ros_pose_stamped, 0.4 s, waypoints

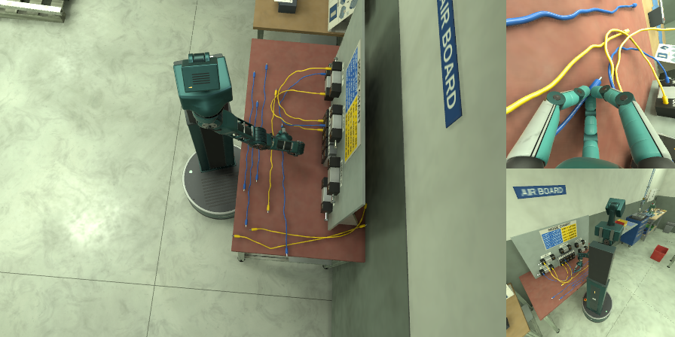R -11 390 18, -77 18 -62, -11 91 39, 4, tips 0 -10 154, 8 5 153, -10 6 154. Base. Camera 805 -21 2122, -29 9 -95, 22 98 3
pose: {position: {x: -0.0115, y: 0.3902, z: 0.0183}, orientation: {x: 0.134, y: -0.889, z: -0.161, w: 0.407}}
gripper: {position: 0.0042}
thumb: {thumb_x: 0.0000, thumb_y: -0.0103, thumb_z: 0.1538}
index: {index_x: 0.0082, index_y: 0.0047, index_z: 0.1527}
middle: {middle_x: -0.0099, middle_y: 0.0057, middle_z: 0.1543}
base: {forward: 0.0000, left: 0.0000, turn_left: 0.000}

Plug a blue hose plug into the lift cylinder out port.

pose: {position: {x: -0.0115, y: 0.3902, z: 0.0164}, orientation: {x: 0.134, y: -0.889, z: -0.160, w: 0.407}}
gripper: {position: 0.0000}
thumb: {thumb_x: 0.0000, thumb_y: -0.0071, thumb_z: 0.1522}
index: {index_x: 0.0044, index_y: 0.0027, index_z: 0.1521}
middle: {middle_x: -0.0045, middle_y: 0.0025, middle_z: 0.1517}
